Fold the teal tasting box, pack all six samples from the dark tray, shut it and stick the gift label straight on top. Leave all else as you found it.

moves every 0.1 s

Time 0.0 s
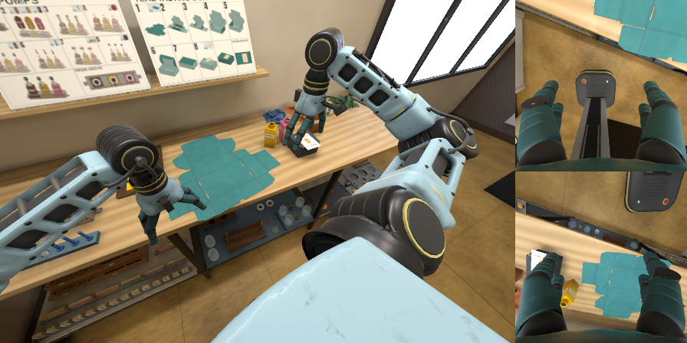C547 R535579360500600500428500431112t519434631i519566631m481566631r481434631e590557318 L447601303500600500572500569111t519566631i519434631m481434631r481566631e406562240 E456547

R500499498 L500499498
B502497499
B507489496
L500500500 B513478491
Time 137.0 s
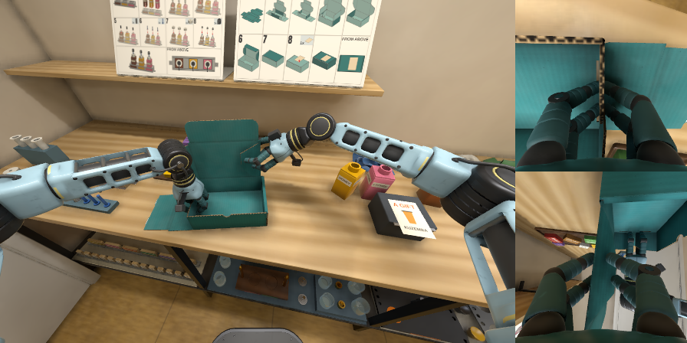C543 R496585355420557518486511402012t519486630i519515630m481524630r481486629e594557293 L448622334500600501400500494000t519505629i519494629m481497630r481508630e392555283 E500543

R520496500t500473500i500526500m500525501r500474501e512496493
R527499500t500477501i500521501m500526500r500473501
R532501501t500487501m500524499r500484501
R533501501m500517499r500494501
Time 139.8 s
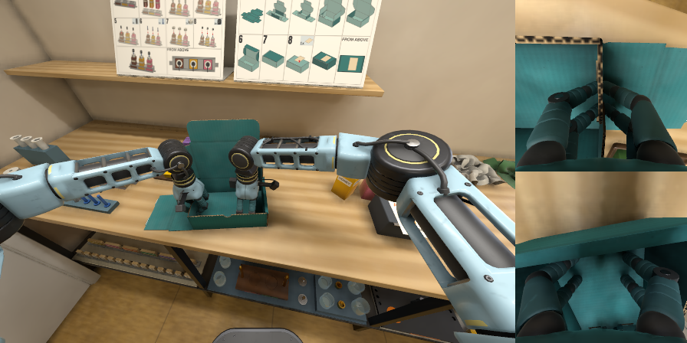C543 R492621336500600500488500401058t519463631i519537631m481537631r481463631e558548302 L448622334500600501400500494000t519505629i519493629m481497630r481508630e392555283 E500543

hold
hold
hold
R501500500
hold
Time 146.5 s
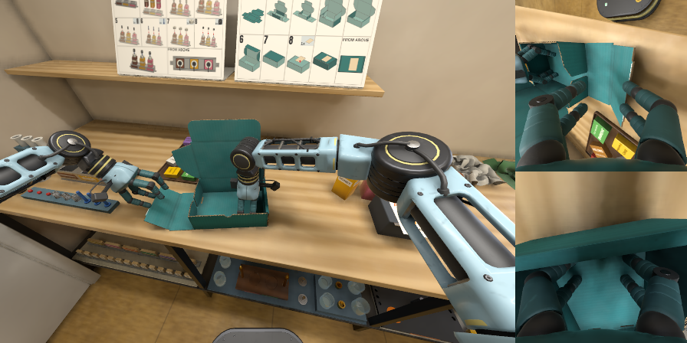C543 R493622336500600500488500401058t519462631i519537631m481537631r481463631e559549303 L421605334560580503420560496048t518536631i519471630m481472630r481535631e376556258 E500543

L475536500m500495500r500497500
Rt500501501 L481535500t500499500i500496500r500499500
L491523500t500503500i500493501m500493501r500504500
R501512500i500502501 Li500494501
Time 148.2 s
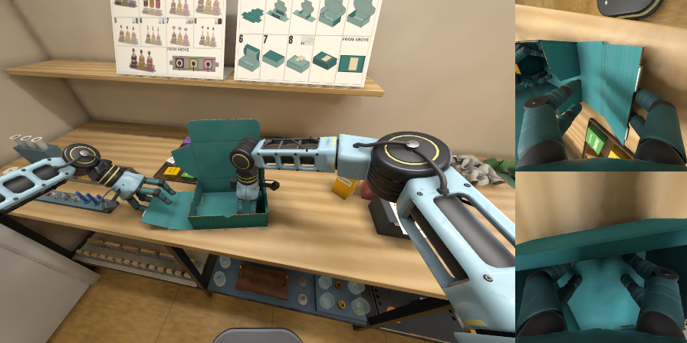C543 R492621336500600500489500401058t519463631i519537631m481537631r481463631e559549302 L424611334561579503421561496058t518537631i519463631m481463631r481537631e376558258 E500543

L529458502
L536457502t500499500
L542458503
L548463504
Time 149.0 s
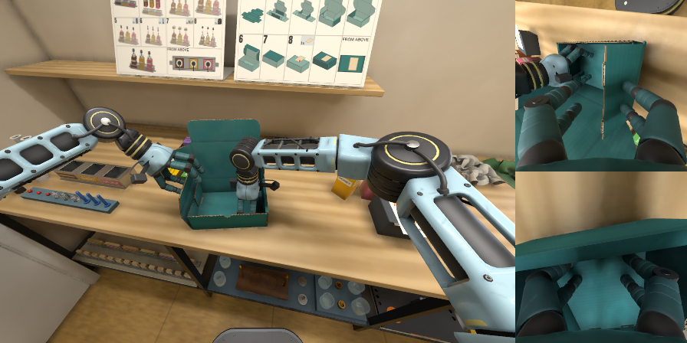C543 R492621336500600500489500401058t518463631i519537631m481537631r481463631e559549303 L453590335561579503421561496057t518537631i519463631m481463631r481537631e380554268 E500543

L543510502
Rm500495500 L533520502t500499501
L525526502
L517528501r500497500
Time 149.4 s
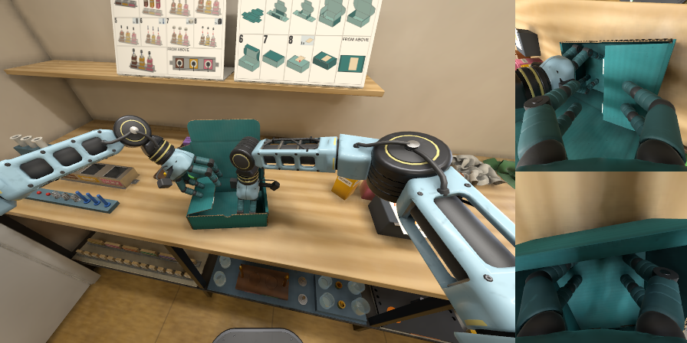C543 R492621336500600500489500401058t518463631i519537631m481537631r481463631e559549303 L464595336561579503421561496057t518536632i519463631m481463631r481537631e384553274 E500543

L512527501500500501500
Rt501500500 L509523501500500507500
L509520501500500515500t500501499
Rm500495500 L509517501499500522500r500501500
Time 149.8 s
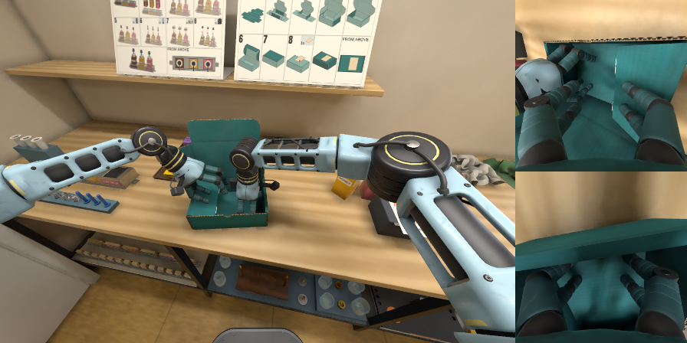C543 R492621336500600500489500401058t519463631i519537631m481537631r481463631e559549303 L467603336553585502415553496055t518535631i519463631m481463631r481535631e387555277 E500543

L509516502499499525500t501503499
Rr500498500 L507516502499499526500r500502500
L505516501499500526500
L504516501499500526500t500502500
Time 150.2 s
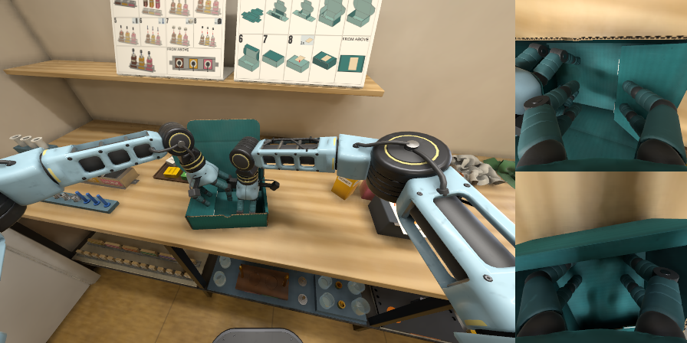C543 R492621336500600500489500401058t519463631i519537631m481537631r481463631e558549302 L468608336530595501405530495057t519536631i519463631m481463631r481536631e395550285 E500543

Rt500500501 L503515501499500525500
L502511501500500518500t499502501
Ri500503501 Lt499502501r500502500
L500503501500500503500
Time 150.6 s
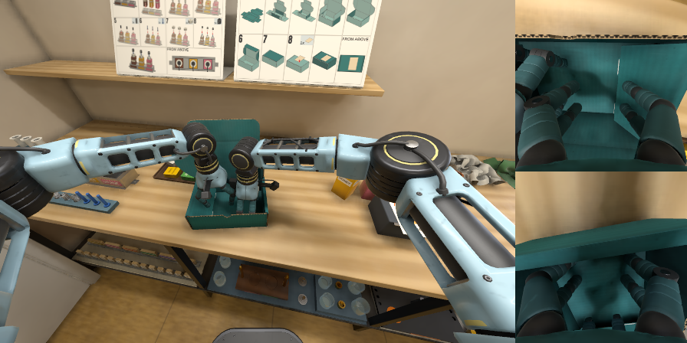C543 R492621336500600500489500401058t519463631i519537631m481537631r481462631e558549302 L469611336507600501400507495057t519536631i519463631m481463631r481536631e403548292 E500543

Rr500498501 Lt500503500r500501500
Rm500494500 Lt500503500
Rt499500500
L499503500500507501500t500505500i500498500m500498500r500503500
Rr500499500 L498507500501522503500r500502500
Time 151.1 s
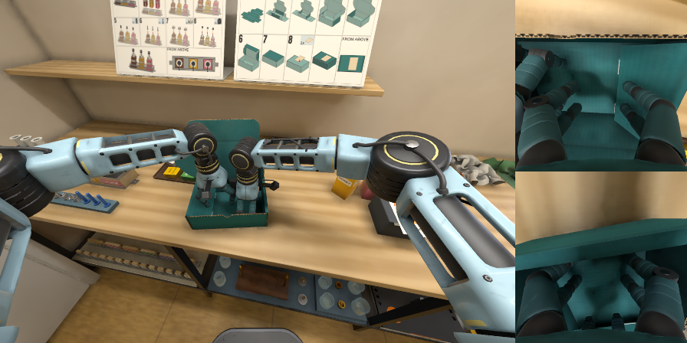C543 R492621336500600500489500401058t519463631i519537631m481537631r481462631e558549303 L469612336507600500400507495057t519537631i519463631m481463631r481537631e404548292 E500543

L497510500501537505500t500506500
L495512500501546505500
L494512500501549504500e501502501
Rt500500501m500495500r500499501 L491512500501550503500e498502499
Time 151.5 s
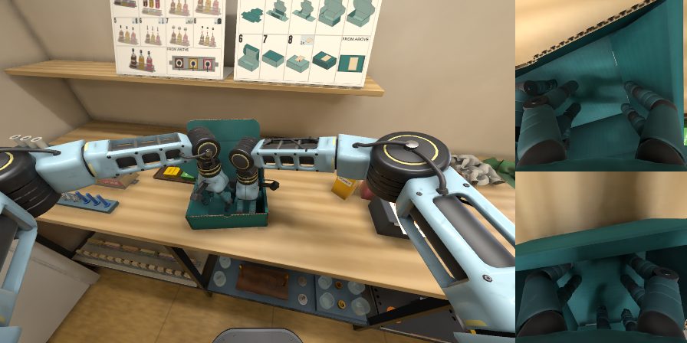C543 R492621336500600500489500401058t518463631i519537631m481537631r481463631e558549302 L467615336501600500409501541061t519539631i519461631m481461631r481538631e405549293 E500543

L489511499500550502500e496503498
L487510500498550502500e496504498
L485510500497550504500e498503499
L482510501497549505500t500507500
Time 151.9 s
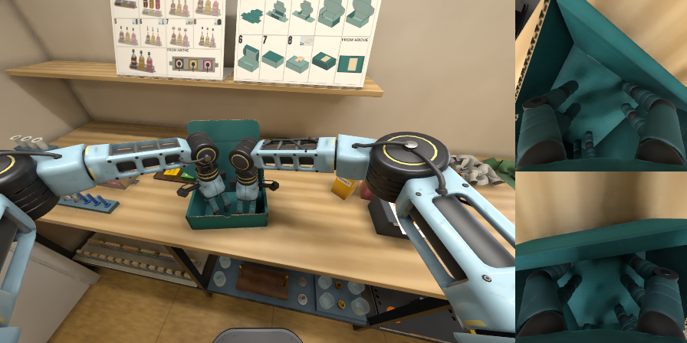C543 R492622336500600500489500401058t518463631i519537631m481537631r481463631e558549303 L464618335498600499446500584057t518535631i519461631m481461631r481538631e404550293 E500543

L481510501498545506500
L481509501498538506500t501512500
L482508502498527505500t501514500
L482506502t501516500
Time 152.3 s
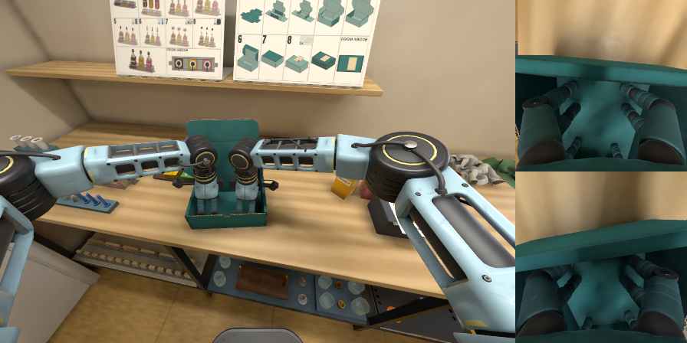C543 R491621336500600500488500401058t518463631i519537631m481534631r481462632e557549303 L459620335491600500491499600056t516533630i519461631m481461631r481538631e403550292 E500543

Rt501500500r500501500 L484504502499505502500t502516501
Rm500499501 L486500500t502508500i500501500
Rm500500501 L488496500t502495501i500509500m500508500r500492500
L490493501t501479499i500525496m500525496r500476496
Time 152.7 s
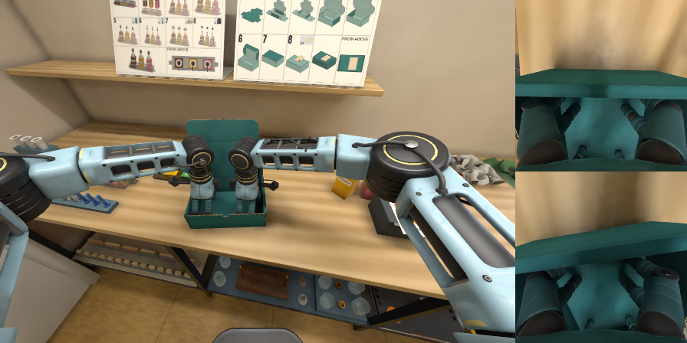C543 R492621336500600500488500401059t518463631i519538631m481535631r481463631e558548302 L456620335490599499496500600069t518547631i519461631m481462631r481538631e401550291 E500543

Rm500500501 L494493501t501466494i500542487m500542486r500459486
Ri500501500m500501500 L496497500t500462489i500546480m500543481r500458481
Ri500500501 L496501500t500480494i500525490m500520492r500480492
Rm500502500 Lt500500501i500498502m500494504r500506504
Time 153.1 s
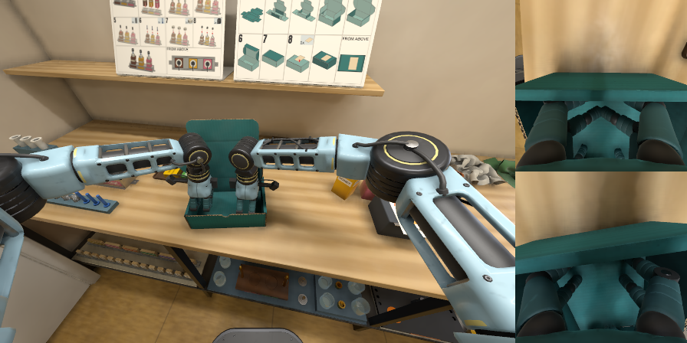C543 R492621336500600500488500401059t518464631i519539631m481535631r481463631e558548302 L455618335490599500496500600000t518512624i519500620m481495623r481506622e401549290 E500543

Ri500499500 L497502501t500514506i500479510m500485507r500515507
Rt501498500 Lt501517505i500474510m500481506r500519506
Rm500503501 Lt501516504i500475508m500481505r500519505
Ri500499501 Lt501512502i500480505m500485503r500514503
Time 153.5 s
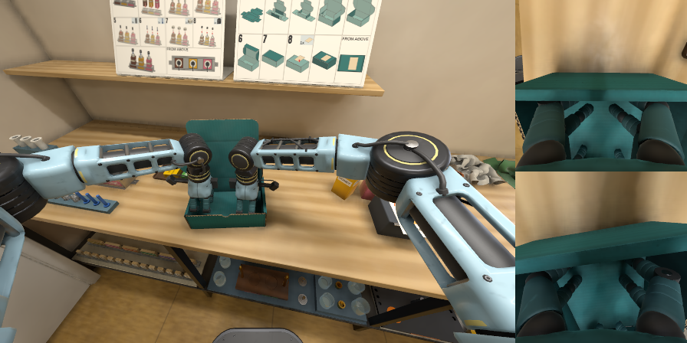C543 R492621336500600500488500401059t519463631i519539631m481535631r481463631e558548302 L455618335489599500496500600026t518525630i519483628m481478629r481522629e401549290 E500543

Ri500498501m500504501 Lt500510501i500483502m500488501r500511501
L497503501i500486502m500492501r500508501
Rm500505501 L497504503t500507500i500488501m500494500r500506500
Ri500497501 L498505502500500500500i500489501m500496500r500505500
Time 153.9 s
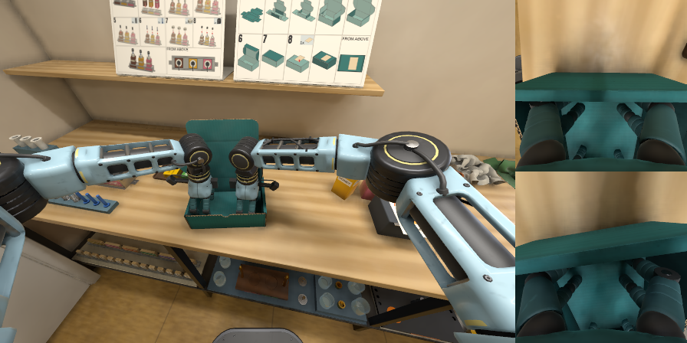C543 R492621336499600500488500401059t519463631i519539631m481535631r481463631e558548302 L455619335489599500496500600043t518533630i519473630m481467631r481533631e401550290 E500543

Rt500498501m500506501r500501500 L499505502m500497500
L499506501t501504500m500497500
L500505500i500493501r500502500
Ri500496501m500507501 L501505500
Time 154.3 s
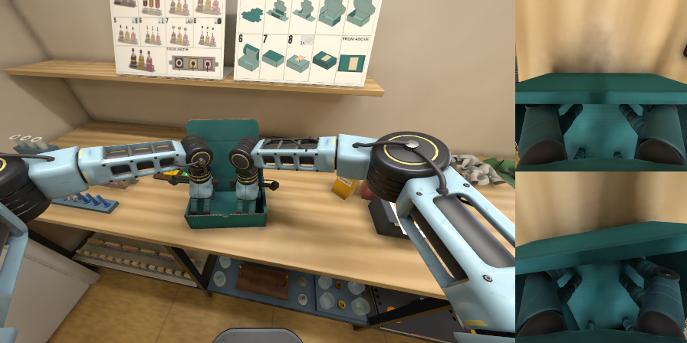C543 R492621336500600500488500401059t519463631i519539631m481535631r481463631e558548302 L455620336489599500497500600052t518536630i519468630m481464631r481536631e402550291 E500543

L502504500
Rm500508501 L503503501t500501501
Ri500495501 L504501501
Rm500509501
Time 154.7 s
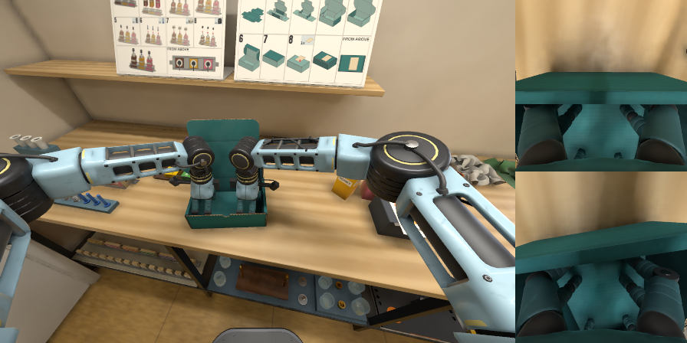C543 R492621336500600500488500401059t519463631i519538631m481535631r481463631e558548302 L456621336489599500497500600057t519538631i519464631m481463631r481537631e403550291 E500543

hold
Lt500501500i500497500m500498500r500502500
Ri500494500m500509500 Li500498500
Rm500510500 Lm500497500
hold
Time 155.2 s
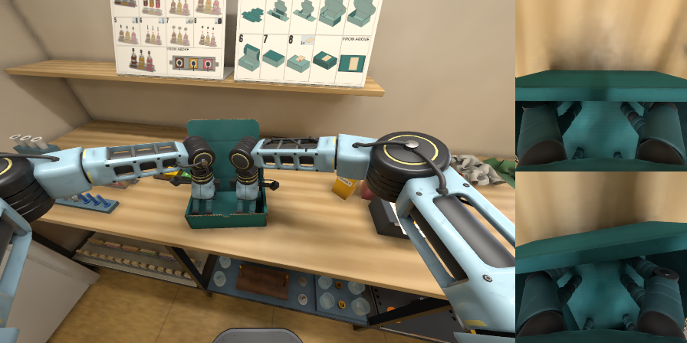C543 R492621336500600500488500401059t519463631i519538631m481538631r481463631e558548302 L457621336490599500497500600060t519539631i519462631m481462631r481538631e403550291 E500543

Ri500494500
hold
Rm500504500 L501500500m500498501
Rm500503501r500502501
Rt499498501i500493501
Ri500493501m500502501
Ri500493500m500501500 Lm500499500
Rt500501500i500494500m500500501r500503500
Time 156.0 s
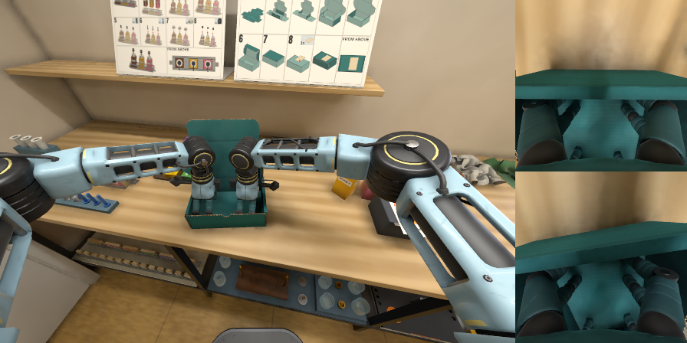C543 R492621336500600500488500401059t519463632i519538631m481540631r481462631e558548302 L457621336490599500496500600060t519539631i519462631m481460632r481538631e403550291 E500543

Rt500506499i500490499m500491499r500510499
Rt500511498i500484497m500484498r500516497
Rt500513498i500481497m500481498r500519497 L502489501500500499500m500500499
Rt500509499i500483498m500483498r500516498 L504471501500500496500
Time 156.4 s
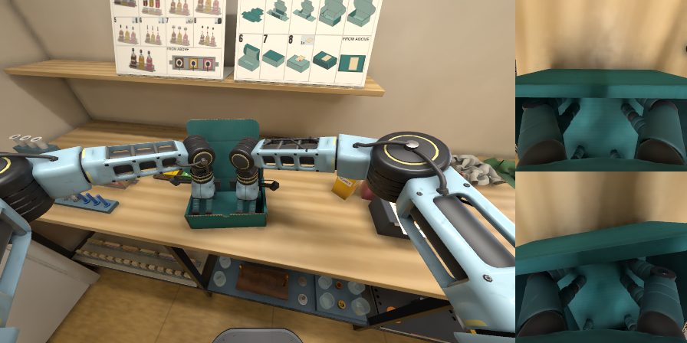C543 R492622336500600500488500401041t519469630i519526629m481536630r481474629e558549302 L457619336490600500496500600060t519539631i519462631m481460631r481538631e403550291 E500543

Rt500503500i500495500m500488499r500505500 L504453501500500493500m500501500
Rt500500501i500504501m500492500r500495501 L501443500500500491500m500501500
Rt500498501i500508502m500495501r500492502 L494453500500500493500
Rt500498501i500509501m500496501r500491501 L487475500
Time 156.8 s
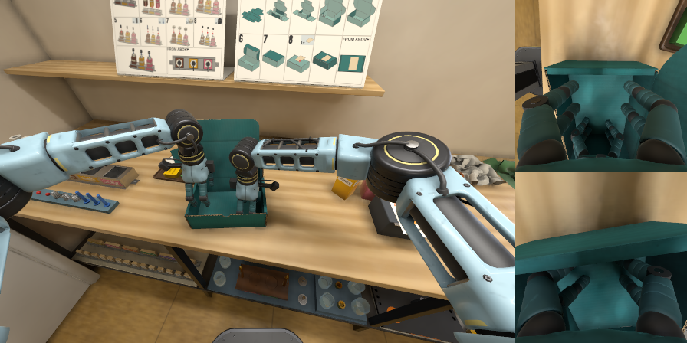C543 R492622336500600500489500401039t519469630i519524629m481535630r481475630e558549302 L457602336499600501496499600060t519539631i519462631m481461631r481538631e399545288 E500543

R501512500t500497501i500509501m500498501r500492501 L487496500499500498500
Rt500497501m500499501r500492501 L491507500
Rt500496501i500507501r500493501 L496510501
Ri500506501m500500501 L499511501
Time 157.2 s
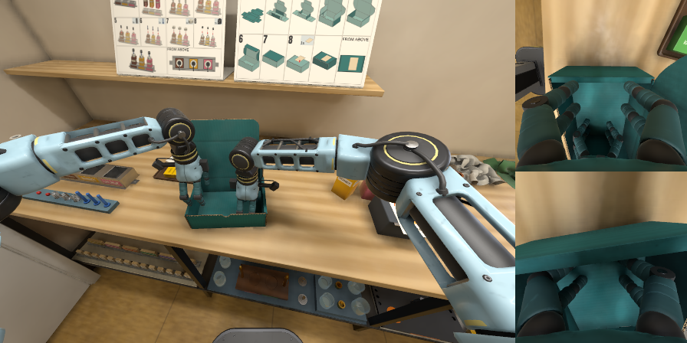C543 R492622336500600500489500401044t519468630i519529630m481535630r481471630e558549303 L454603336500600500496500600060t519538631i519462631m481461631r481538631e396546286 E500543

Ri500506501r500494501 L500512501
Rr500494501 L500514501
R502513501t500496501m500501501 L499514501i500499501
Ri500506501 L499513501
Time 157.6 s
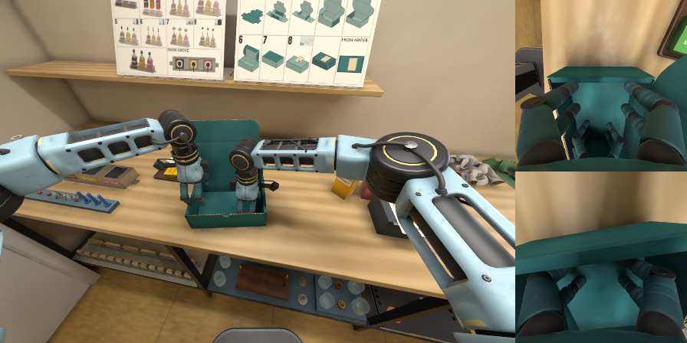C543 R492622336500600500488500401046t519468630i519530630m481534630r481469630e558549303 L454604336499600501497499600060t519539631i519462630m481461631r481538631e397546287 E500543

hold
Li500499502
Rm500502501
hold
Li500498502
hold
R501507501 L496509501500499498500t500507501i500491502m500494500r500507500
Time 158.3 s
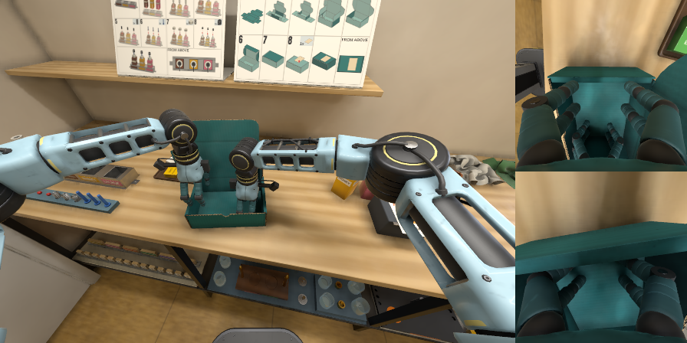C543 R492622336500600500488500401046t519468630i519530630m481534630r481469630e558549303 L454604336498600500497500600060t519539631i519462631m481461631r481538631e397546288 E500543

R501484502499501499500r500495501 L485496500500495498500t500508501i500490502
R501457499499502499500t500496501i500506501 L469484498500489498500t500509501i500488502m500495500
R500434490i500504501e509466494 L449481494500482499500t500507500i500489501
R502426473500502499500m500501500r500498500e514460492 L435482488501476499500t500501499i500497499e467497462
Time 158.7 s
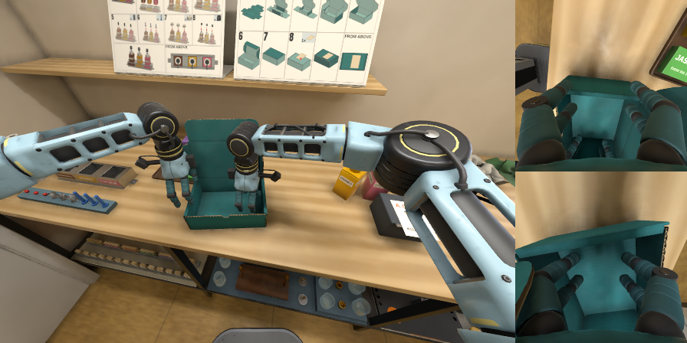C543 R492608333500600500486500401055t519464631i519536631m481536631r481465631e560543300 L443599334500600499483501599080t519548632i519451633m481456631r481545631e392545280 E500543

R511437455e524462489 L427488486501473500500t500498499i500502498
R523452448 L424493488500471500500i500504499
R545467459499500500500 L424496490499471500500
R565476476e563489480 L424497490499471501500
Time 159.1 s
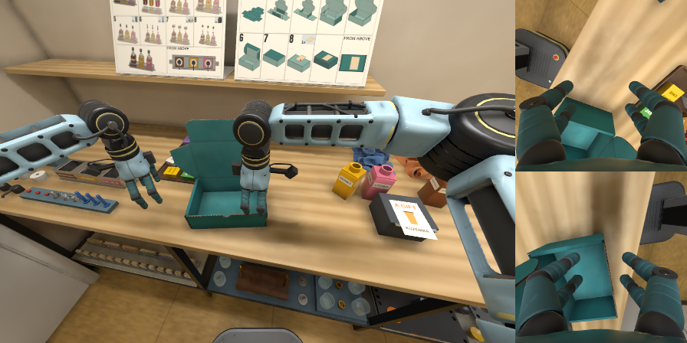C543 R499593321500600501486501401056t519464631i519536631m481536631r481464631e571533297 L422597331501600500456500590075t519545631i519454631m481456631r481545631e381547266 E500543

R578481490e570496474 L423496490500471501500
R580484495e565500470 L426495489500472502500
R569486496 L436496490500476501500
R553489497 L450498492499481501500
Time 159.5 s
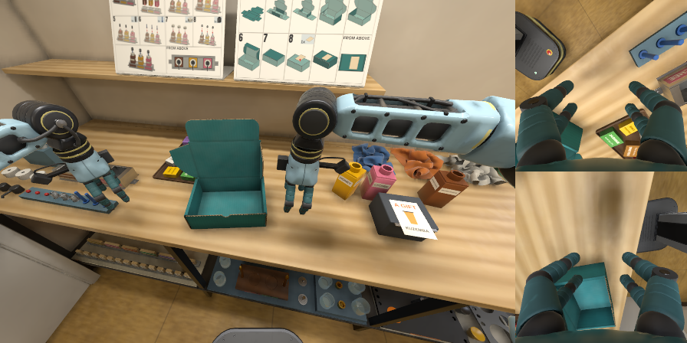C543 R525587318499600500486500401057t519464631i519536631m481536631r481464631e593532287 L395595328501600500429500570074t519545631i519455631m481456631r481545631e375549255 E500543

R532494498 L470499495499488501500
R516498499
hold
hold
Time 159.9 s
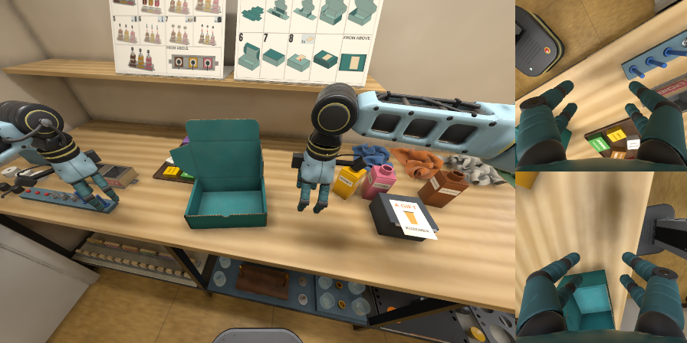C543 R531586318500600499486499401057t519464631i519536631m481536631r481464631e599533284 L389595327500600499423501564074t519545631i519455631m481456631r481545631e375550253 E500543

hold
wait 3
R502499498 L501499498
hold
L501498498
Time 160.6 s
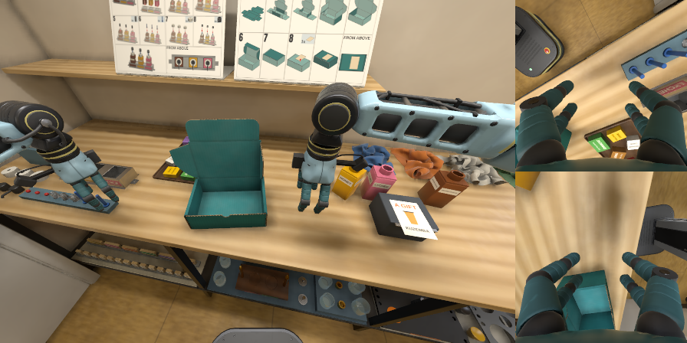C543 R531586318501600499486499401057t519464631i519536631m481536631r481464631e599533283 L389595327500600499423500564074t519545631i519455631m481456631r481545631e375550253 E500543

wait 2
R501500499
hold
B500502496
B502509484
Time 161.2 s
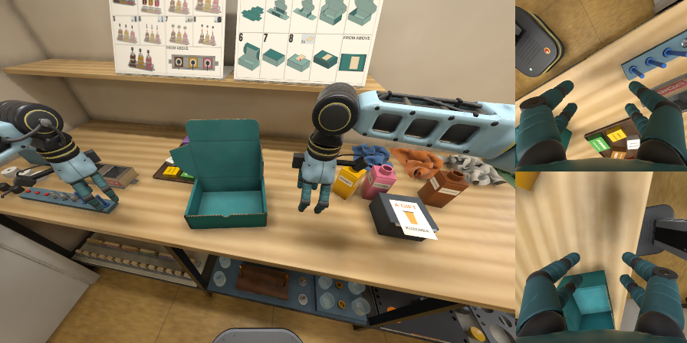C543 R531586317501600499486499401057t519464631i519536631m481536631r481464631e599533283 L389595327500600499423500564074t519545631i519455631m481456631r481545631e375550253 E500543

B504518466
L499501500 B506526449
B508532438
B509536432
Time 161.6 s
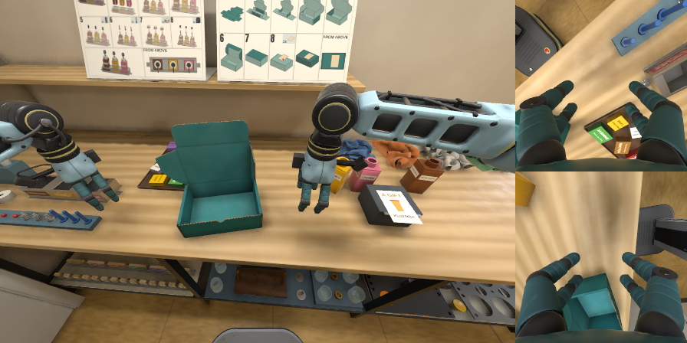C543 R531586318500600499486499401057t519464631i519536631m481536631r481464631e599533284 L389595327500600499423500564074t519545631i519455631m481456631r481545631e375550253 E500543

B509536431
B508532437
B506526448
B504519464
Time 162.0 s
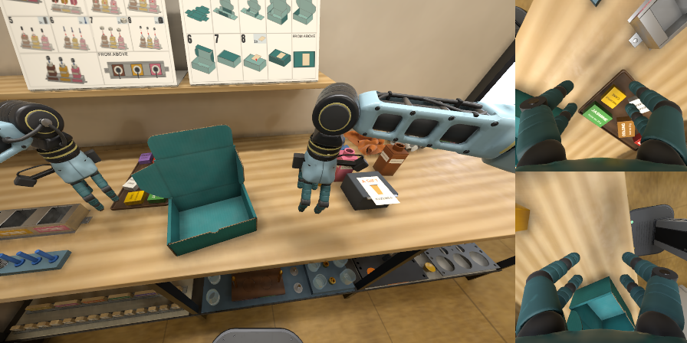C543 R531586317501600499486499401057t519464631i519536631m481536631r481464631e600533283 L390595327500600499423501564074t519545631i519455631m481456631r481545631e375550253 E500543

B502510482
hold
hold
hold
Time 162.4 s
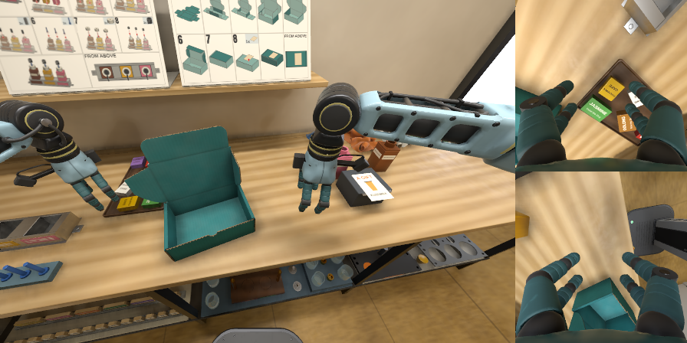C543 R531586317500600499486499401057t519464631i519536631m481536631r481464631e600533283 L390595327500600499423500564074t519545631i519455631m481456631r481545631e375550253 E500543

hold
hold
L491508521500489500500
L483516542500478500500
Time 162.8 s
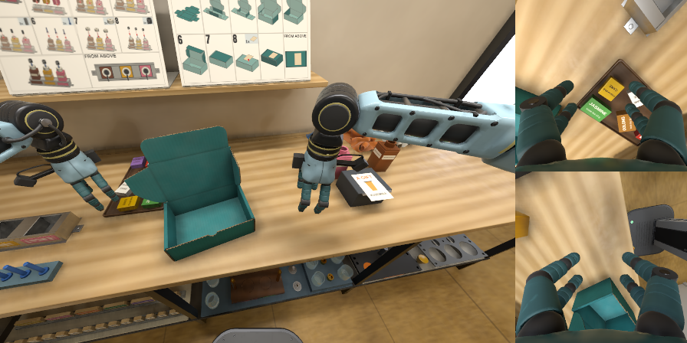C543 R531586318501600499486499401057t519464631i519536631m481536631r481464631e599533284 L389595328500600499422501563074t519545631i519455631m481456631r481545631e375550254 E500543

L477523560500469500500
L475525564501466501500
L478521555502470502500
L483516542502476502500
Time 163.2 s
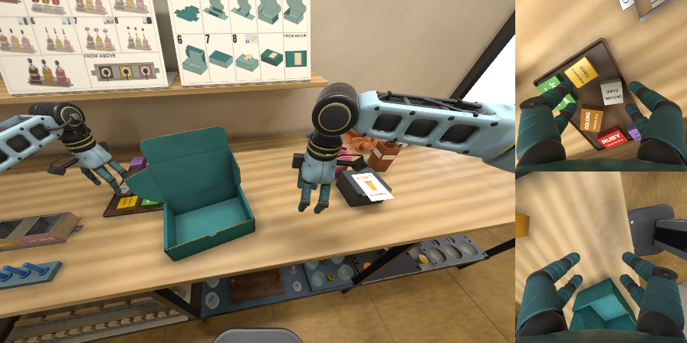C543 R531586317501600499486499401057t519464631i519536631m481536631r481464631e599533283 L382602346501600498407502536074t519545631i519455631m481455631r481545631e384549272 E500543

L490509525502485502500
hold
hold
hold
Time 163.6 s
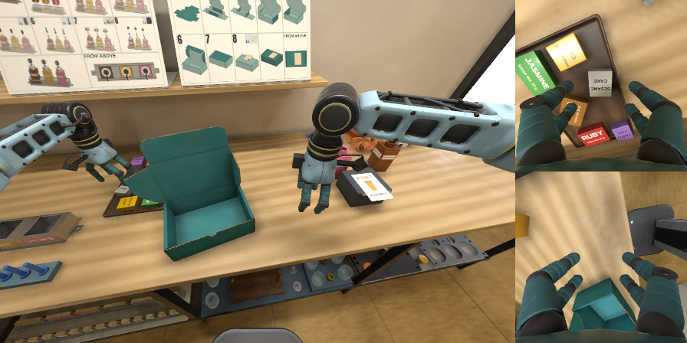C543 R531586317501600499486499401057t519464631i519536631m481536631r481464631e599533283 L378606354500600499402500519074t519545631i519455631m481455631r481545631e389550279 E500543

hold
L501516499t500493500i500505499m500506500r500493500
L501532499501499500500t500487500i500511499m500512500r500487500
L501538499t500487500i500511500m500512500
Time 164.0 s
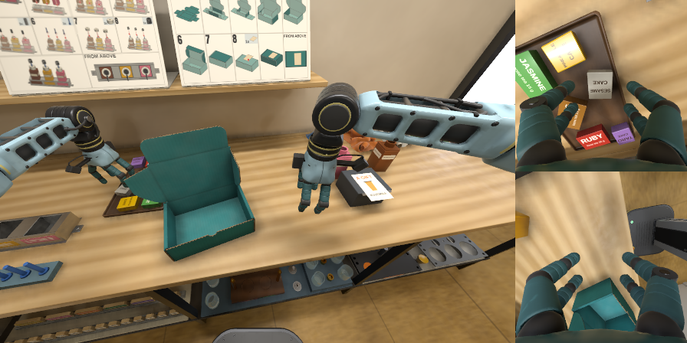C543 R531586317501600499486499401057t519464631i519536631m481536631r481464631e599533283 L378610355500600500402500519065t519540631i519458631m481460631r481540631e389552279 E500543

L501531499t500488500i500512500m500512500r500488500
L501518499t500495500i500512500m500510500r500490500
Lt500495500i500505500m500505500r500495500
Lt500496500i500505500m500505500r500495500
